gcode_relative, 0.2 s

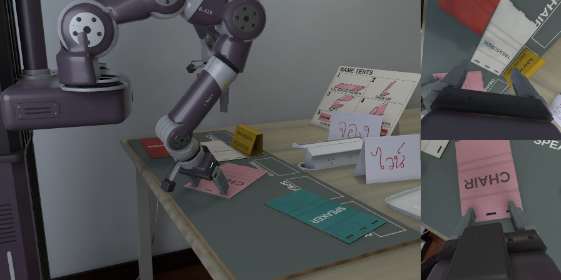R 330 -122 29, 51 40 -76, 61 -79 0, 76. L 439 165 163, 0 0 -100, 92 40 0, 94. Base. Camera 29 -977 400, 32 91 -27, 94 -33 0

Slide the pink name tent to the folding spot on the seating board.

T1 G91 G1 X-2.3 Y-12.2 Z-0.4 A-0.1 B-0.2 C6.7 S76.0
